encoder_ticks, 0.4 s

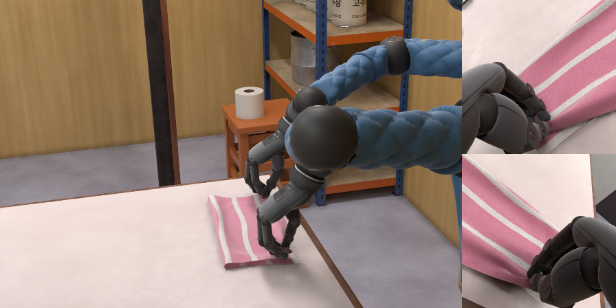R joints 103 3 -99 83 -118 55 -129, 579 130 798, 0 0 -100, 76 65 0, 0, tips 17 47 120, 24 54 124, 6 57 124, -13 51 121. L joints -36 115 34 143 59 -79 119, 424 327 800, -11 -9 -99, -75 -64 14, 0, tips 17 -45 121, 25 -58 124, 6 -56 123, -13 -52 121. Torso joints 205. Camera -165 1347 1472, 52 -76 -38, -83 -55 -4
3215,2078,925,2989,711,2670,580,0,17,47,120,24,54,124,6,57,124,-13,51,121,1642,3352,2437,3675,2718,1144,3398,0,17,-45,121,25,-58,124,6,-56,123,-13,-52,121,205

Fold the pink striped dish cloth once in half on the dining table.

3215,2077,925,2989,711,2670,580,0,20,62,113,23,42,118,6,50,120,-13,51,121,1643,3352,2437,3675,2718,1144,3398,0,20,-62,112,24,-43,118,6,-51,121,-13,-52,121,205
